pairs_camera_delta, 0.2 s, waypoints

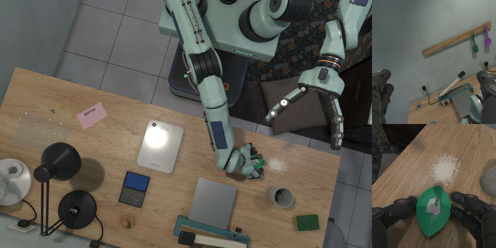R 316 170 1255, 58 13 80, 11 96 -24, 61, tips 0 -43 177, 15 40 178, -15 42 178. L 317 17 759, -37 93 2, -86 -35 36, 152, tips 0 92 177, 15 -91 178, -15 -91 178. Camera 1292, 1 -13 -99

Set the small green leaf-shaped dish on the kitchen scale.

R: position x=-6 y=-2 z=-11 rotation rx=+0.0 ry=+0.2 rz=+1.0 grip=-1 thumb thumb_x=+0 thumb_y=+0 thumb_z=+0 index index_x=+0 index_y=+0 index_z=+0 middle middle_x=+0 middle_y=-1 middle_z=+0 | L: position x=+0 y=+0 z=+0 rotation rx=+0.0 ry=-0.1 rz=+0.0 grip=-3 thumb thumb_x=+0 thumb_y=-7 thumb_z=+0 index index_x=+0 index_y=+7 index_z=+0 middle middle_x=+0 middle_y=+7 middle_z=+0
